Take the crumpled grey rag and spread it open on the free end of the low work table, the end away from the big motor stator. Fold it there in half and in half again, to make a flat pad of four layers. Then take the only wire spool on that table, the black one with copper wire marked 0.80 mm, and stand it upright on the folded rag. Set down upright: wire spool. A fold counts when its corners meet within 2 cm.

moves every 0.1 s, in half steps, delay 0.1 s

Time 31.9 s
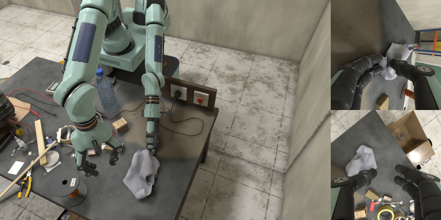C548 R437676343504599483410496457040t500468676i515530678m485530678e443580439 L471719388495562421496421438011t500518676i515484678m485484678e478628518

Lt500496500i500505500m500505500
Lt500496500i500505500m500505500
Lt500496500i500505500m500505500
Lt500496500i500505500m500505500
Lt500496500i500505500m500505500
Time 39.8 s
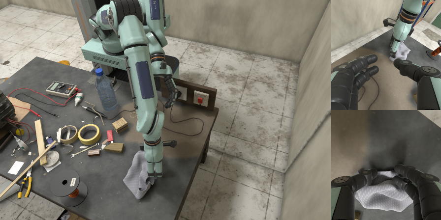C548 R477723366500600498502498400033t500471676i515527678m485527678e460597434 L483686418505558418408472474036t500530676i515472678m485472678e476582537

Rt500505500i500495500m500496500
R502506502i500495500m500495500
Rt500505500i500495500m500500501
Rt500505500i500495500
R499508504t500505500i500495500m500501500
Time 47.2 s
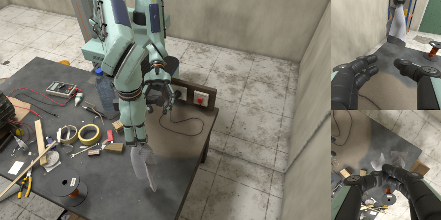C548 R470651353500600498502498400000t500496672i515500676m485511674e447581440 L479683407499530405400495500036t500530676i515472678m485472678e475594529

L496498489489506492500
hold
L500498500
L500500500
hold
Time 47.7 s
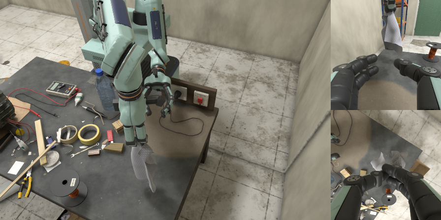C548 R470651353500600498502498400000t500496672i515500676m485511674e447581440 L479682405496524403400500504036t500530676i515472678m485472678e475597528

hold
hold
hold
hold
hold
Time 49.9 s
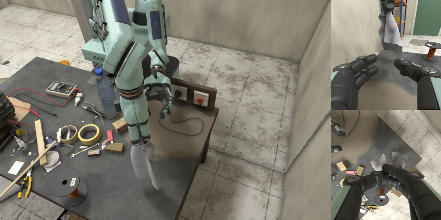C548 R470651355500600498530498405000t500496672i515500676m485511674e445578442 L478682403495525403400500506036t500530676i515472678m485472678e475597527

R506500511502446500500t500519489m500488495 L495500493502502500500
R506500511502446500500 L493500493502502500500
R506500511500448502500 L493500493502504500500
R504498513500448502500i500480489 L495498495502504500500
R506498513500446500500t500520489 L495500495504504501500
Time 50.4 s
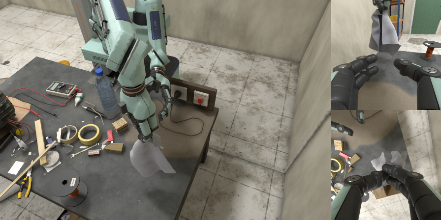C548 R472651358500600499572499431000t500496672i515500676m485511674e443576443 L476682401492527404400500509036t500530676i515472678m485472678e476598527

R504498511500446500500 L493498493
R504498511502448500500 L495498493502502500500
R504500511502448500500m500487494 L495500493502504498500
R506500513500448500500 L495500493
R506498513500448500500 L493498493502502500500
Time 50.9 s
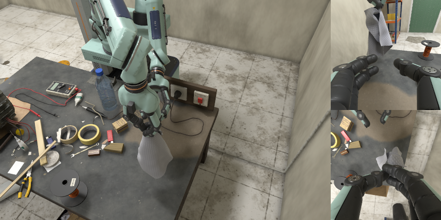C548 R473651361501600500597499474000t500497672i515500676m485511674e441574444 L474683399489529405401500512036t500530676i515472678m485472678e477598527

R506500511500450502500 L493498495502504500500
R504500511500454502500 L497500495
R504498511500464500500 L497498495502502500500
R501500506502474500500 L495498495502502500500
R502500502502486500500
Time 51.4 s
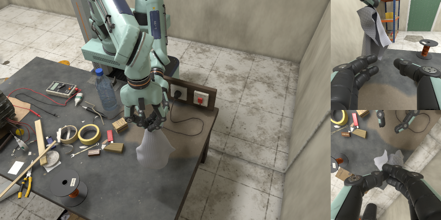C548 R474650364500600500599500515000t500497672i515500676m485511674e439572445 L473682398487531406401500514036t500530676i515472678m485472678e477599527

R502500502500496500500
hold
hold
hold
L500500500
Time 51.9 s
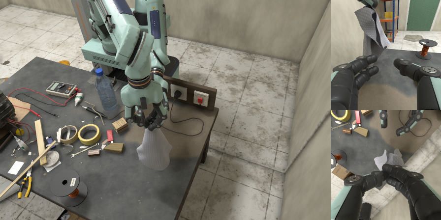C548 R475651364500600500598500519000t500497672i515500676m485511674e439572445 L472682398486531406401500514036t500530676i515472678m485472678e478599527

hold
hold
hold
hold
hold
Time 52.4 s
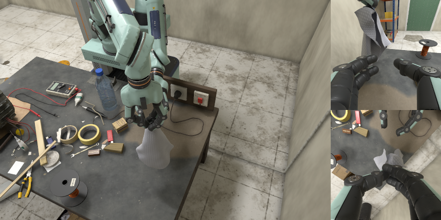C548 R475651364500600500598500518000t500497672i515500676m485511674e439572445 L472682398486531406401500514036t500530676i515472678m485472678e478599527

hold
hold
hold
hold
hold
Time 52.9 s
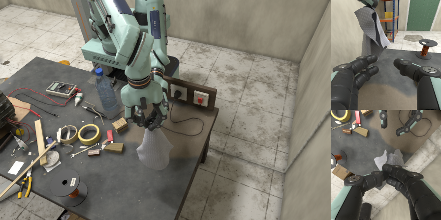C548 R475651364500600500598500518000t500497672i515500676m485511674e439572445 L472682398486531406401500514036t500530676i515472678m485472678e478599527

hold
hold
hold
hold
hold
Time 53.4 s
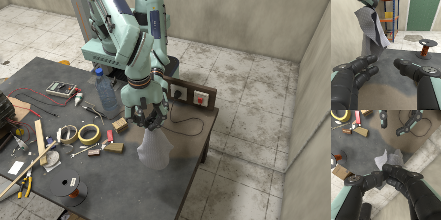C548 R475651364500600500598500518000t500497672i515500676m485511674e439572445 L472682398486531406401500514036t500530676i515472678m485472678e478599527

hold
hold
hold
hold
hold
hold
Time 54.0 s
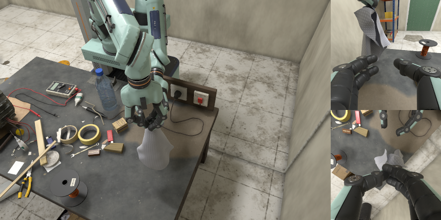C548 R475651364500600500598500518000t500497672i515500676m485511674e439572445 L472682398486531406401500514036t500530676i515472678m485472678e478599527

hold
hold
hold
hold
hold
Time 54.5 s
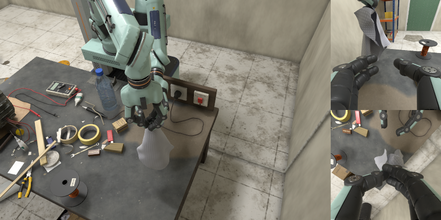C548 R475651364500600500598500518000t500497672i515500676m485511674e439572445 L472682398486531406401500514036t500530676i515472678m485472678e478599527

hold
L500496486501500506500i500502500m500501500
L500492472502498512500t500496500i500505500m500505500
L502492464504498515500i500505500e514524490
L498492463504500515500t500496500i500505500m500505500
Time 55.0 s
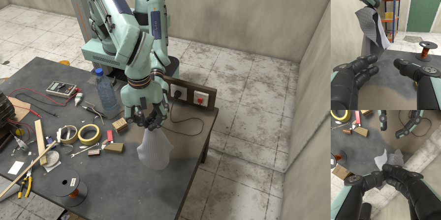C548 R475651364500600500598500518000t500497672i515500676m485511674e439572445 L472681393485531406401494513031t500528676i515474678m485474678e480602526

L501490466502498514500t500500501i500501500m500501500
L500492472502498512500t500494498i500506498m500505498
L499494484501500508500t500499500i500502500m500502500
L501498494t500497499i500502499m500502499
Lt500492498i500506499m500506499
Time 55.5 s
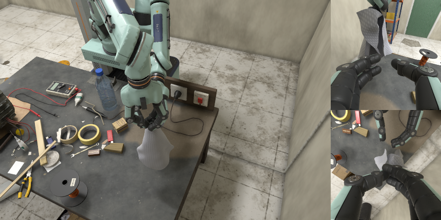C548 R475651364500600500598500518000t500497672i515500676m485511674e439572445 L472680386483531406402483512021t500523676i515480678m485479677e484607524

Lt500501500i500500501m500500501
Lt500495499i500504499m500504499
L499498496t500502502i500499501m500499501
L496494485501498504500t500500501i500501500
L496492477501496506500t500495499i500505499m500505499
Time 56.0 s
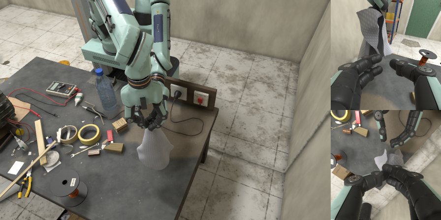C548 R475650364500600500598500518000t500497672i515500676m485511674e439572445 L472680385483531406402483512015t500520676i515482677m485482677e484608524

L496494477501496506500t500501500i500499500m500499500
L494496477t500500501m500500501
L496498475500500502500i500497501m500498501
L496498475
L496498477
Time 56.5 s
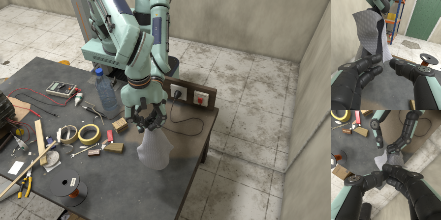C548 R475651364500600500598500518000t500497672i515500676m485511674e439572445 L471678379483531406403479510016t500520677i515482678m485481678e484615522

L495498483
L499500492
hold
hold
Rt500520488
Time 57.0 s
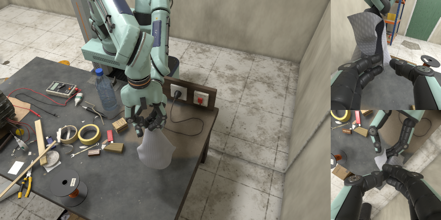C548 R475650364500600500598500518000t500497672i515500676m485511674e439572445 L470678376483531406403479510016t500520677i515481678m485482678e484618521

Lt500499500
Lt500495500i500504500m500504500
Lt500494500i500505500m500505500
Lt500494500i500505500m500505500
Rm500487495 Lt500494500i500505500m500505500
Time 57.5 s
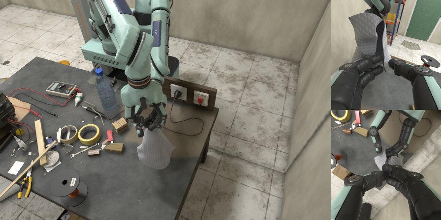C548 R475651364500600500598500518000t500497672i515500676m485511674e439572445 L470678376483531406403479510008t500515677i515485678m485485678e484618521

Lt500494500i500505500m500505500
Lt500494500i500505500m500505500
Lt500494500i500505500m500505500
Lt500495500i500505500m500505500
Li500506500m500506500
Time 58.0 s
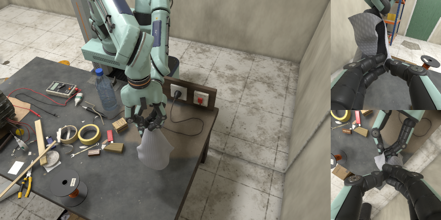C548 R475651364500600500598500518000t500497673i515500676m485510674e439572445 L470678376483531406403479510000t500508678i515491679m485490679e484618521

Lt500497499i500507499m500507499
Rt500520488 Lt500489495i500508496m500508496
Lt500478488i500516491m500517491
Lt500468481i500524487m500525487
Ri500483489m500492496 Lt500468480i500525487m500525487
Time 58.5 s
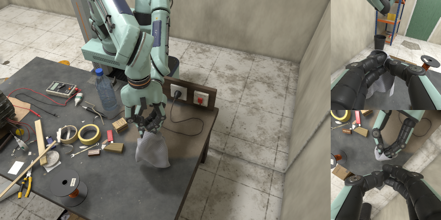C548 R475650364500600500598500518000t500498672i515501677m485505673e439572445 L470678376483531406403479510000t500506677i515493678m485494678e484618521

hold
hold
Rt500518489i500483490m500493496 Lt500473483
R500498500t500512492i500488493m500497498
Rt500507496i500492496m500501501
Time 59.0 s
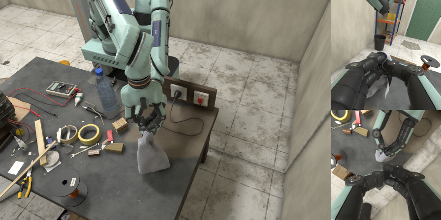C548 R475650364500600500598500518000t500499672i515502676m485506673e439572445 L470678376483531406403479510000t500502676i515493678m485495678e484618521

Rt500501498i500497498m500506502
Rt500495501i500501500m500510503
Rt500492502i500504502m500512504
Rt500492502i500505502
Rm500504502
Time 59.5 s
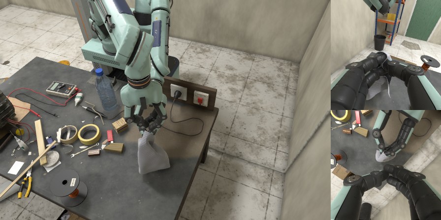C548 R475650364500600500598500518000t500494673i515503676m485517677e439572445 L470678376483531406403479510000t500502676i515493678m485495678e484618521

R497498495500506500500t500494502i500506502m500502501 L500496502
R490492484498516500500t500488502i500513501m500506500 L501492504
R480486471496530497500t500480502i500521501m500510500 L503486505501498504500
R474482459494544497500t500480501i500522500m500511500 L503482507502496511500
R469478451492552497500i500515500 L501478506505490521500
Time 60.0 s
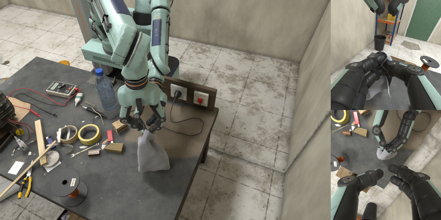C548 R472648360501600498600499502025t500476676i515521679m485525678e439574443 L470676376484531406403477509000t500502676i515493678m485495678e485615522

R468476446492554497500 L501476504507484533500
R464480448493556495500t500499500 L499474504510480542500
R464490456491558493500i500500499 L501474504511476548500
R463496464491558491500 L501472504510476550500
R468502475492556489500 L499470504510476552500
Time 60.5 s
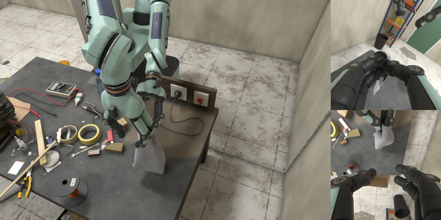C548 R463644346503600491587493452042t500467676i515532678m485531678e438579439 L471669378488533406417444491000t500502675i515493678m485496678e484609524

R467510477492556487500t500501501i500499500 L502476502510476552500
R467510481492556487500 L499472504510476550500
R467508481492556487500 L501474504510476550500
R469508481492556487500 L502472502510474550500
R469508481492556487500 L502472502510474550500
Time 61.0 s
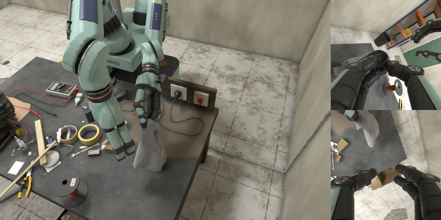C548 R454646340507598481549480415040t500468677i515531678m485531678e434575441 L471663379493537408457415469000t500502675i515493678m485496678e482603525

R469510479492556487500 L499472504510476550500
R471510479492556487500 L503472505510476552500
R469508479494556489500 L502472502510474552500
R469508481494554489500 L500472502511476548500
R471510481492550489500 L501472504511478546500e465484505
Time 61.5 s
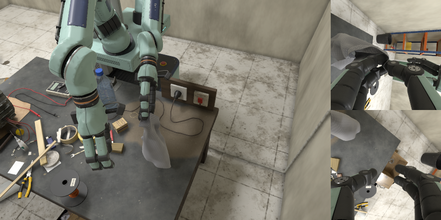C548 R446649334506596472498472404040t500468677i515530678m485531678e433574442 L472656379494543410509410457000t500502675i515493678m485496678e476599527

R474506484494542489500 L501476504508482540500e463486502
R482504487495532491500 L500478502507484532500e467490501
R489504492497520495500 L500484500505488521500e478496501
R496502497498510500500 Le488500500
L502500502500498502500
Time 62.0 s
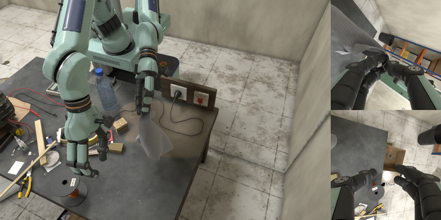C548 R440651331504594466467469411040t500468677i515530678m485531678e433574442 L472651380494547412538420454000t500502675i515493678m485496678e471597527

hold
hold
hold
hold
hold
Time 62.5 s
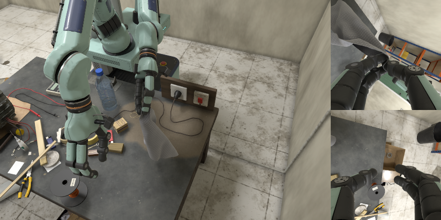C548 R440651331503594466466469411040t500468677i515530678m485531678e434574442 L472651380494547412539420455000t500502675i515493678m485496678e471596527

hold
hold
hold
hold
hold
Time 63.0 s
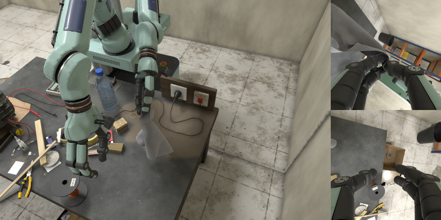C548 R440651331503594466466469411040t500468677i515530678m485531678e434574442 L472651380494547412539420455000t500502675i515493678m485496678e471596527

hold
hold
hold
hold
hold
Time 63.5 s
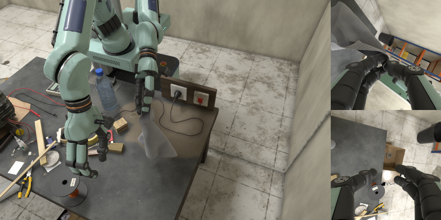C548 R440651331503594466466469411040t500468677i515530678m485531678e434574442 L472651380494547412539420455000t500502675i515493678m485496678e471596527

hold
hold
hold
hold
hold
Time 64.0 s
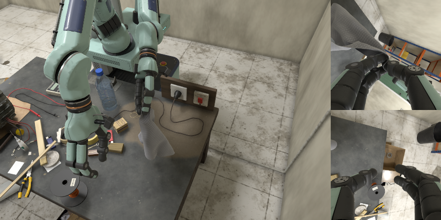C548 R440651331503594466466469411040t500468677i515530678m485531678e434574442 L472651380494547412539420455000t500502675i515493678m485496678e471596527

hold
hold
hold
hold
hold
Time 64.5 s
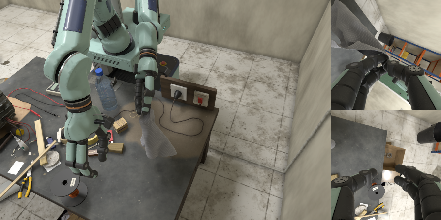C548 R440651331503594466466469411040t500468677i515530678m485531678e434574442 L472651380494547412539420455000t500502675i515493678m485496678e471596527

hold
hold
hold
hold
hold
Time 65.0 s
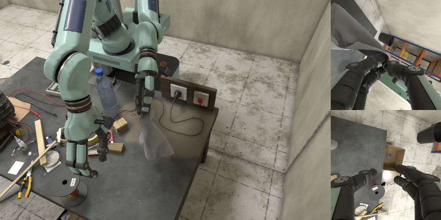C548 R440651331503594466466469411040t500468677i515530678m485531678e434574442 L472651380494547412539420455000t500502675i515493678m485496678e471596527

hold
hold
hold
hold
hold
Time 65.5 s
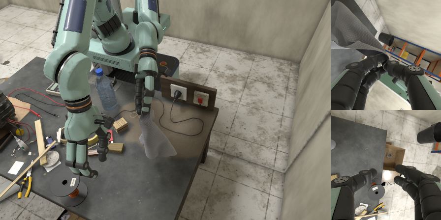C548 R440651331503594466466469411040t500468677i515530678m485531678e434574442 L472651380494547412539420455000t500502675i515493678m485496678e471596527

hold
hold
hold
hold
R520508501502500500500
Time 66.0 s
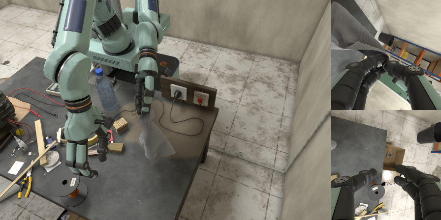C548 R440651331503594466466469411040t500468677i515530678m485531678e434574442 L472651380494547412539420455000t500502675i515493678m485496678e471596527

R542516503504500501500
R562526502506498501500
R571528501506498501500
R579534502506500501500
R579534502506500501500
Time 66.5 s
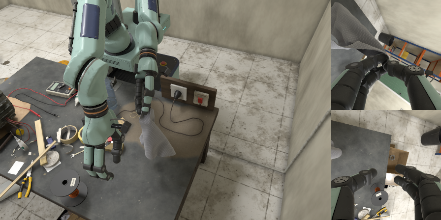C548 R454657331503595470467473410040t500468677i515530678m485531678e442580439 L472651380494547412539420455000t500502675i515493678m485496678e471596527

R577532502506500499500
R573530501506500499500
R562526502504500501500
R546520501504500501500
R524510500
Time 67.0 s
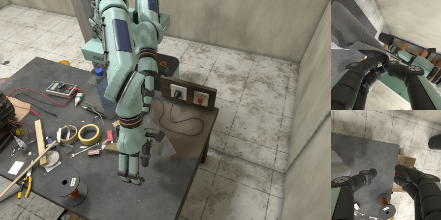C548 R473665332502597475467477408040t500468677i515530678m485531678e451590435 L472651380494547412539420455000t500502675i515493678m485496678e471596527

R508502499
hold
hold
hold
hold
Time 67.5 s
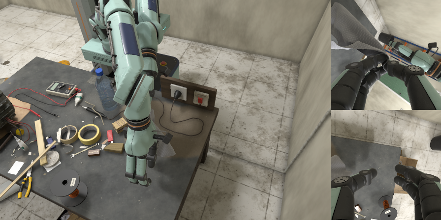C548 R475666332502597476467478408040t500468677i515530678m485531678e452591434 L472651380494547412539420455000t500502675i515493678m485496678e471596527

hold
hold
R492502501500502500500 L502500500500496510500e496500499
R482502501500504498500 L502500500499492520500
R473504502500506498500 L504500503497486530500e502496502
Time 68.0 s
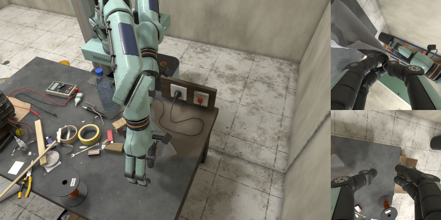C548 R473666332503597476465479409040t500468677i515530678m485531678e451590435 L472651380493546412546423456000t500502675i515493678m485496678e471596527

R469504501500508498500 L506500503498482536500
R467504501500508498500 L506498503497480542500
R469504503500508498500 L506500503497478544500
R469506503500508498500 L510500504499478546500
R469504501498508498500 L506500503499480546500
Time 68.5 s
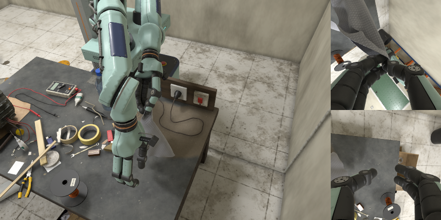C548 R465667332503597476458480411040t500468677i515530678m485531678e447587435 L474651381493542409578446469000t500502675i515493679m485496678e476595528

R471504502500508498500 L506500503498480540500
R475504502500506498500 L506502503498482536500
R474504500500506498500 L504500501498484536500
R471502502500508498500 L506500501498482540500
R471504504500508500500 L506498503498482540500
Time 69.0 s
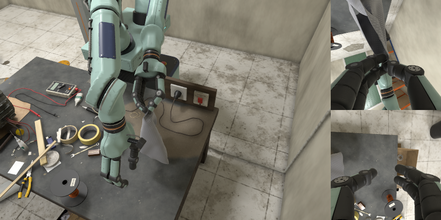C548 R457669332503597476452480414040t500468677i515530678m485531678e444585436 L475651381495538408597478486000t500502675i515493679m485496678e492600530

R475504502500506500500 L504500503496484536500
R480504501500506498500 L502500500497486530500e551544500
R480504501500506498500 L502502500498486528500e555558499
R482502501500506498500 L506500501498488528500e555568499
R480500501 L504498501498488526500e549578498
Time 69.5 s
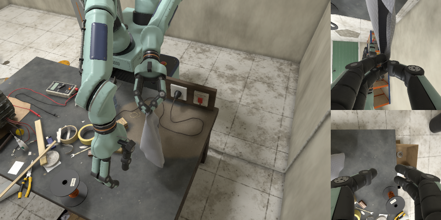C548 R451670333503597476447481417040t500468677i515530678m485531678e442583436 L476651382497536407600507500000t500502675i515492679m485496678e506612530

R480504501500504500500 L506500501498488524500e541582496
R482504501500506500500 L504498501497490522500e529578494
R484502501 L504500501497492520500e519570495
R488500500500502498500 Le511548498
L500500500497498504500
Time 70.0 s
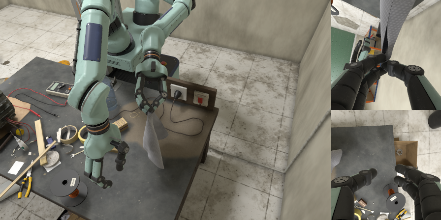C548 R447670333503597476444482419040t500468677i515530678m485531678e440583436 L477651382499535406597525508000t500502675i515492679m485496678e513630529

L498498500
hold
hold
hold
hold
